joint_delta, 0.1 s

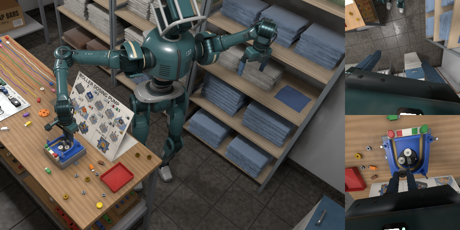R joints 97 119 -108 108 -97 80 50, 208 -576 992, 0 0 -100, -86 -52 0, 21. L joints 141 42 -103 86 127 -114 48, 397 232 1390, 0 0 -100, 0 100 0, 110. Torso joints 500. Base. Camera 1213 -626 2206, -59 36 -72, 40 91 12

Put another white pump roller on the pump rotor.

R489522470488493460520491 L500500500499500500500500 B500500500
